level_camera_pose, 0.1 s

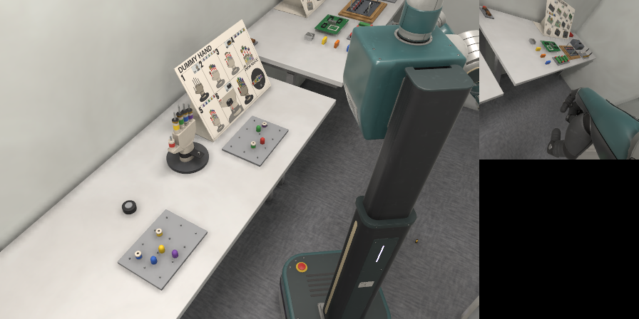R 558 792 1258, 0 100 0, 11 0 99, 20, tips 17 22 107, 17 71 108, 7 44 74, -10 40 66, -21 39 59. Base. Camera 1809, 0 71 70, 100 0 0
R640698564500600500511500599020t500500500i500500500m500500500r500500500l500500500 B500500500

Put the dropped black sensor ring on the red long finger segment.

Rr500500499 B508478464
